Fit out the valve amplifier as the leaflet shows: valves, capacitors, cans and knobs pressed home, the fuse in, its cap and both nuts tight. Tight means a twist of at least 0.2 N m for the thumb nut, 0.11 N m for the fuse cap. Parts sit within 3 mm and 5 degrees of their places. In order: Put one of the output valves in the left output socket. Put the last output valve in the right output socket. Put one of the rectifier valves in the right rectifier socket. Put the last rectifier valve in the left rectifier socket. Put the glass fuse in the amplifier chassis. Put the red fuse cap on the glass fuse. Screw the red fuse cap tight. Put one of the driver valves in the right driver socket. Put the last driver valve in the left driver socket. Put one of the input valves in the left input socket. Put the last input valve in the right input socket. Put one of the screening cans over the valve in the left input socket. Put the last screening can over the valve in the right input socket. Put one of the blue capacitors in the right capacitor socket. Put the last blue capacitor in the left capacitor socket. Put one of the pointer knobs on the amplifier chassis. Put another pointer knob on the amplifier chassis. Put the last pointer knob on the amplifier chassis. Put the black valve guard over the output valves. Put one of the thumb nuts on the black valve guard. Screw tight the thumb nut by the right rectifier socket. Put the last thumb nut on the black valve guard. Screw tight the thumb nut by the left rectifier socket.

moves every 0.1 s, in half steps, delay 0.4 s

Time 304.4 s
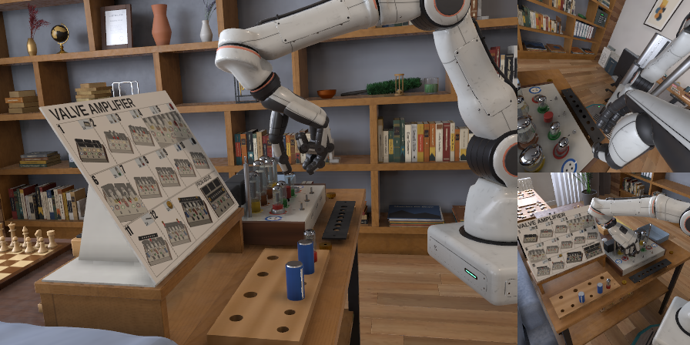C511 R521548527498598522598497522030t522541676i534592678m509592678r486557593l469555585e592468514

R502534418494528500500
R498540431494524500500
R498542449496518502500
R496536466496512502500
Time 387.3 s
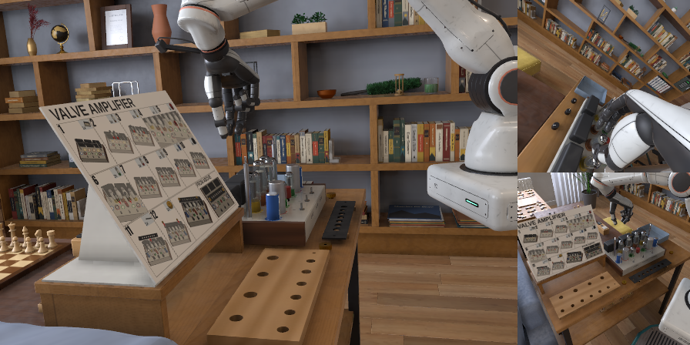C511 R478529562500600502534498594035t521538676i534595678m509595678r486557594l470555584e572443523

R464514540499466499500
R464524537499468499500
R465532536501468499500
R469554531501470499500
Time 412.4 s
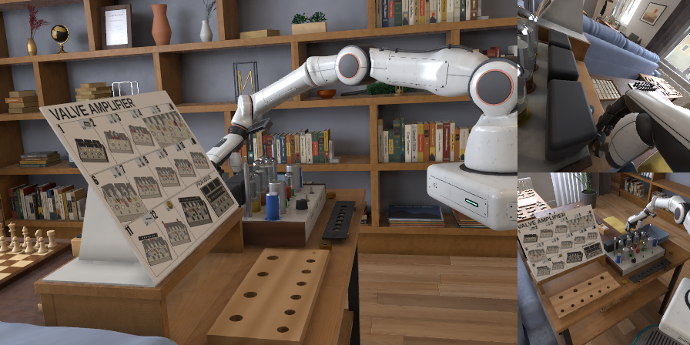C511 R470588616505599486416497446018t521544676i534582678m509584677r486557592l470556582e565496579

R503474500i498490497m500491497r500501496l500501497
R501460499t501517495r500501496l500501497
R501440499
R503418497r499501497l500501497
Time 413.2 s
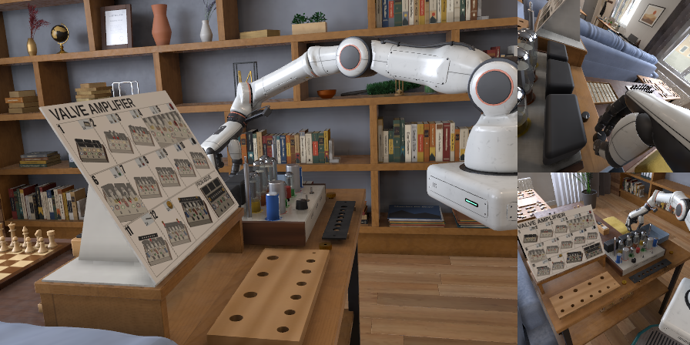C511 R470578617505599486416497446015t522546676i534581678m509584677r486558583l470558575e566491579

R508406494499508499500t502526491
R518416489499518499500t502527491i497486495m500486494
R528430485500526500500
R530452482501532499500
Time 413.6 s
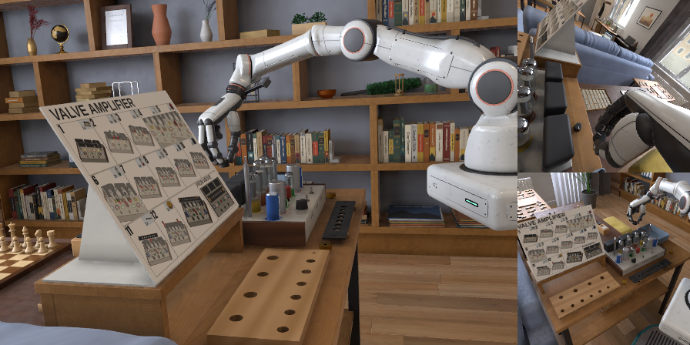C511 R471554616504599487415496447015t521546676i534581678m508584677r486560580l469559572e568481577

R533470481501534499500
R534480480500534500500
R536486478500534500500
R537490480500534500500
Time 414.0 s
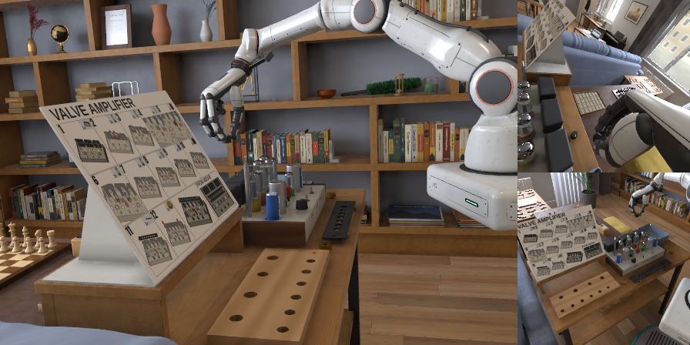C511 R474538614502599486408497461015t521546676i533581678m509584677r486561580l469559572e574465572

R537494480501534501500
R536496481503532500500
R534496480501532499500
R533498479501534499500
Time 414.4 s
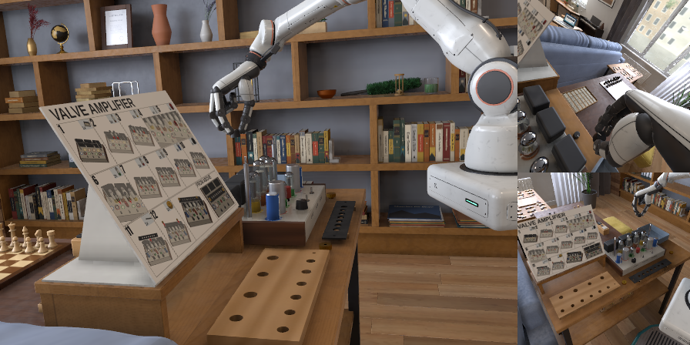C511 R480535610499599485401497487015t521546676i533581678m509584677r486561580l469559572e585447562

R533498479501534499500
R533496479501532499500
R534496480501532499500
R534498480501532499500
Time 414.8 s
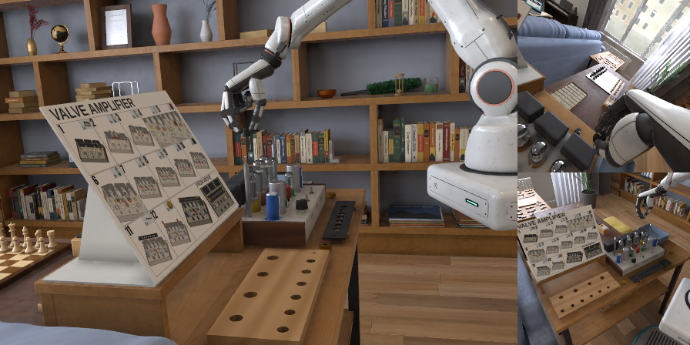C511 R486534608495599486401497510015t521546676i533580678m509584677r486561580l469559572e594436552

R534498480501534499500
R533498479501534499500
R533498479501532499500
R532500480500530497500
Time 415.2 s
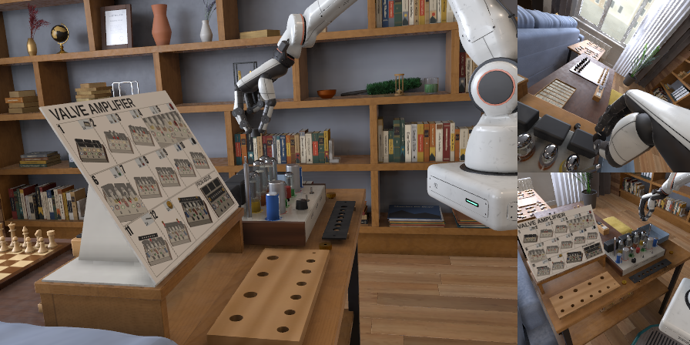C511 R494534604491599488408497539015t521546676i533580678m509584677r486561580l469559572e603430542

R529500483500530497500
R529498483500530497500
R530498482500532497500
R532498480503532497500
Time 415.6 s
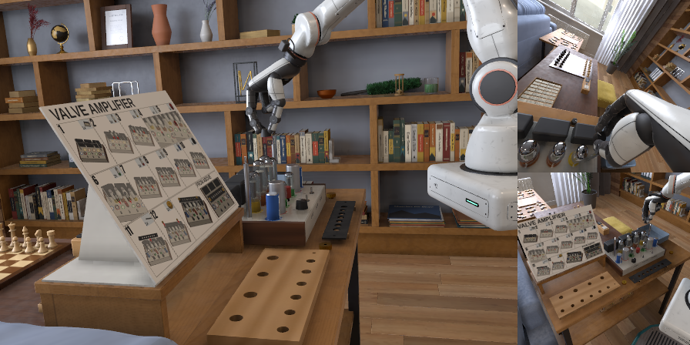C511 R501534600488599491422496562015t521546676i533580678m509584677r486561580l469559572e610426534

R533498481503534497500
R533498481500534497500
R532500483500534497500
R532502483501534496500
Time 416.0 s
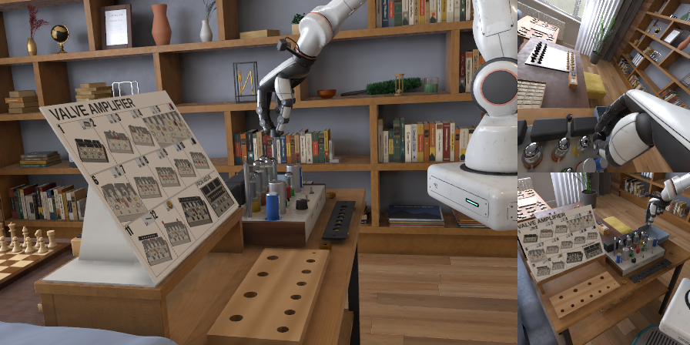C511 R507534597486599493439497579015t521546676i533580678m509584677r486561580l469559572e616424528

R532502483501534496500
R533506481500534497500
R533508481500536497500
R533514484500536497500
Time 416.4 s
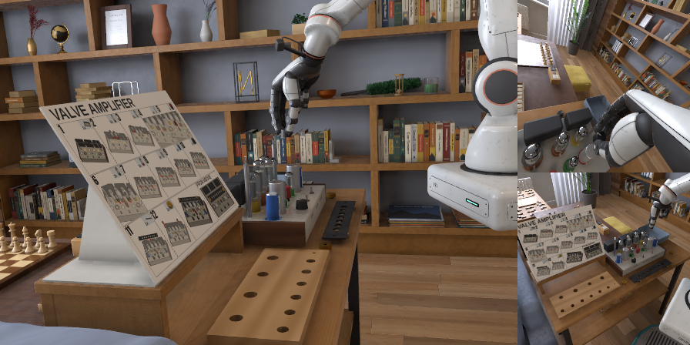C511 R515534593485599497462497592015t521546676i533580678m509584677r486561580l469559572e621423524

R532522483500534497500
R532538483500534497500
R529554486500532497500
R519574491500524497500
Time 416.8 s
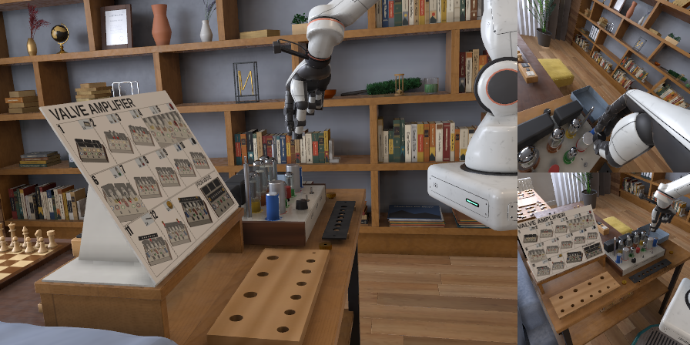C511 R522536590485599501488497599015t521546676i533580678m509584677r486561580l469559572e624423522

R513588495500514497500
R504584498
R501572499500502500500
R501554499500502500500
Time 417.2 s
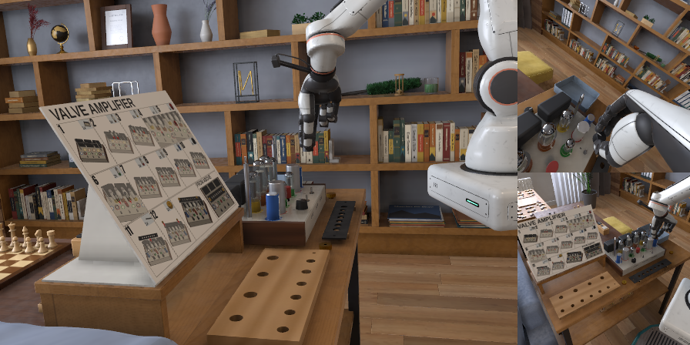C511 R528544587485599505510497599015t521546676i533580678m509584677r486561580l469559572e620423522

R500536500t502527491i498487495m499485493
R500518500
Rt501520494i498491497m499488495r499501499l500501500
R503498500t501518495i498492497m499489495
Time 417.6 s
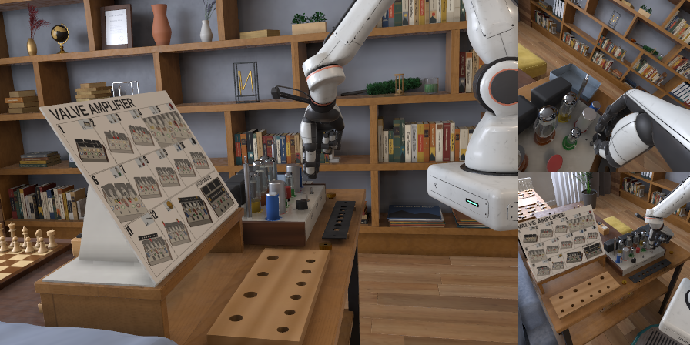C511 R530564587487599505517497599015t521546676i533580678m509584677r486561580l469559572e607426527

hold
hold
hold
R500500500
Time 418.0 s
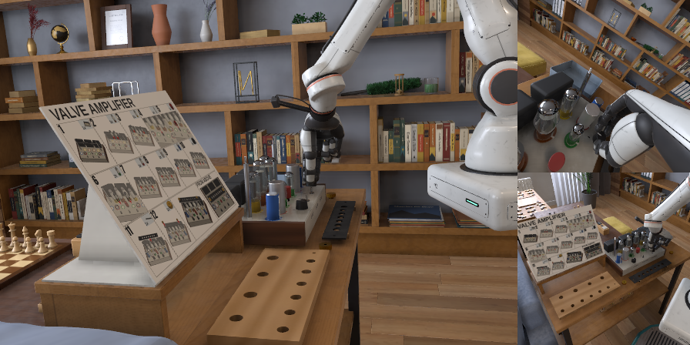C511 R530567587487599505517497598015t521546676i534580678m509584677r485561580l469560572e603427528

R500500503
hold
hold
hold
R501502499
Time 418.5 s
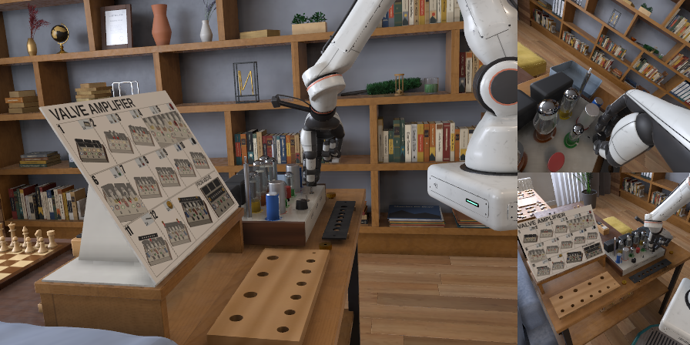C511 R530567587487599505517497598015t521546676i534580678m508583677r485561579l469560572e603427528

R501506499
R501506499500498500500
R501506499
R500504500
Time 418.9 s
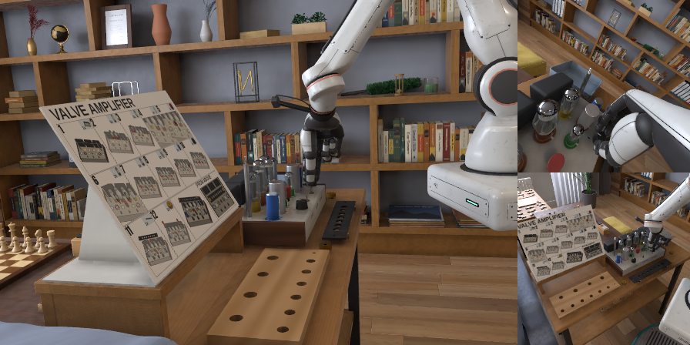C511 R530567587487599505517497598015t521546676i534580678m508583677r485561579l469560572e602427528

R500504500
R500504500
R501504499
R501504499
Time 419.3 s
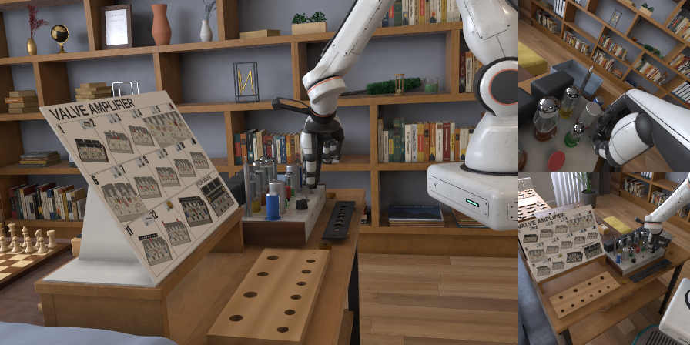C511 R530569587487599505516497599015t521546676i534580678m508583677r485561579l469560572e601427529

hold
R500502500
R500502500
hold
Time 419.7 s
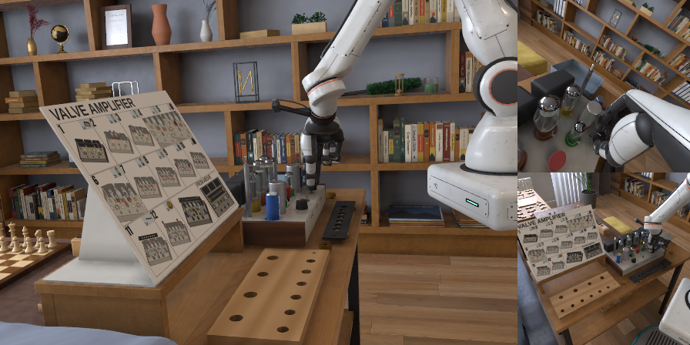C511 R530570587487599505516497599015t521546676i534580678m508583677r485561579l469560572e601428529

hold
hold
R503502500
R501506501
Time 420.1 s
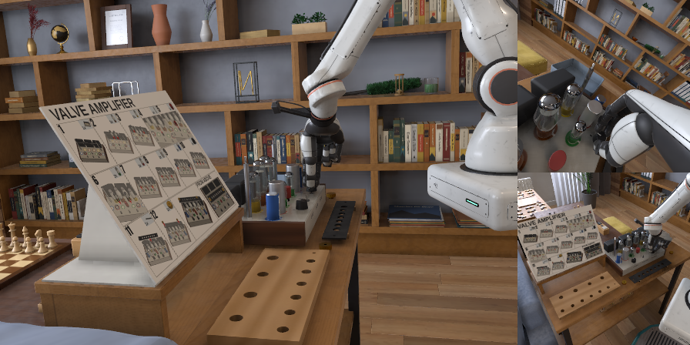C511 R530571587487599505516497599015t521546676i534580678m508583677r485561579l469560572e600428529

R501508501
R500508500
R501508499t501521493
R503510500t502524492i498491497m500488495
R501514501t502527491i498490497m500487494
R501516501t502529490i497489496m499486494
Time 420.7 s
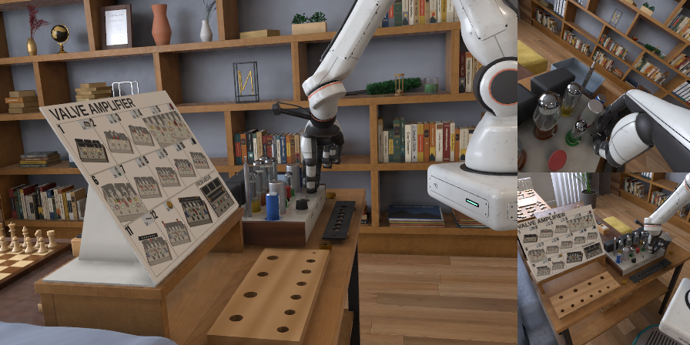C511 R530572587487599505516497599015t521546676i534580678m508583677r485561579l469560572e599428530

R500520500t503529490i497487495m499488495
R501524499
R503526500
R503526500
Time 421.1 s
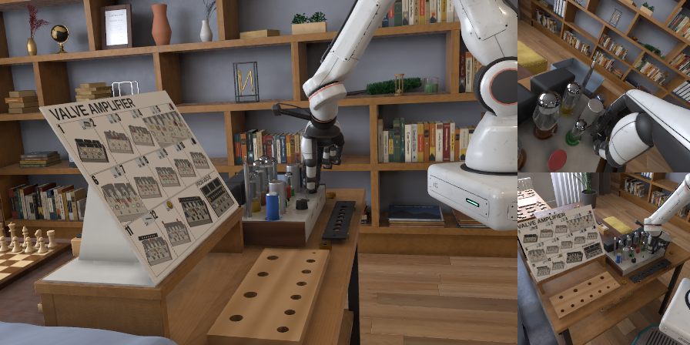C511 R530572587487599505516497599015t521545676i534579678m509583677r485561579l469560572e599428530

hold
hold
R503526500
hold
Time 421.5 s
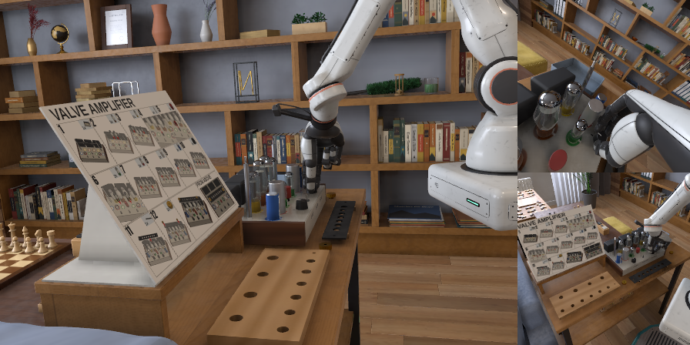C511 R530573587486599506516497599014t521545676i534579677m508583676r485561579l469560572e598429530

hold
R503520500
R503514500
R503508500
R503504500
R503502500
R503500500
R503498500
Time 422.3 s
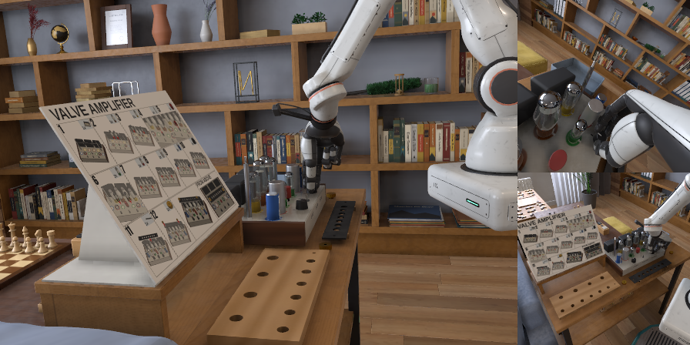C511 R530572587486599505516497599014t521545676i534579677m508583677r485561579l469560572e599429530

hold
R501498501
R501496501
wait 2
R503498500t502514496i498494498m500494498
R503500500t500501500i500500501m500499500
